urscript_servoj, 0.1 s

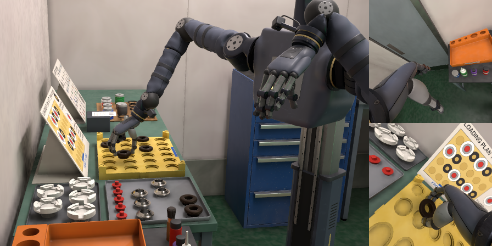R joints 38 103 -95 105 -8 -15 115, 309 -584 893, 0 0 -100, 93 -37 0, 52, tips 15 13 124, 24 80 125, 6 80 125, -10 43 56, -22 41 51. L joints 71 50 -31 124 67 -115 51, 468 249 1272, 0 0 -100, -100 0 0, 96, tips 15 12 123, 21 -106 124, 4 -106 125, -13 -107 122, -28 -104 102. Torso joints 805. Base. Camera 1276 875 1524, -63 -72 -28, -76 65 3
servoj([0.6705, 1.7976, -1.6613, 1.8322, -0.1429, -0.2591, 2.0037]) # right
rq_move(116) # right
set_thumb([0.015, 0.013, 0.124]) # right
set_index([0.024, 0.080, 0.125]) # right
set_middle([0.006, 0.080, 0.125]) # right
set_ring([-0.010, 0.043, 0.056]) # right
set_little([-0.022, 0.041, 0.051]) # right
servoj([1.2383, 0.8760, -0.5337, 2.1610, 1.1687, -2.0109, 0.8817]) # left
rq_move(0) # left
set_thumb([0.015, 0.012, 0.123]) # left
set_index([0.021, -0.106, 0.124]) # left
set_middle([0.004, -0.106, 0.125]) # left
set_ring([-0.013, -0.107, 0.122]) # left
set_little([-0.028, -0.104, 0.102]) # left
set_torso([0.805])
set_base([0.000, 0.000, 0.0000])

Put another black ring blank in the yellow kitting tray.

servoj([0.5988, 1.7735, -1.5790, 1.6940, -0.0041, -0.2066, 1.9770]) # right
rq_move(155) # right
set_thumb([0.016, 0.028, 0.122]) # right
set_index([0.023, 0.072, 0.125]) # right
set_middle([0.006, 0.073, 0.124]) # right
set_little([-0.021, 0.041, 0.051]) # right
servoj([1.2373, 0.8771, -0.5331, 2.1609, 1.1689, -2.0100, 0.8808]) # left
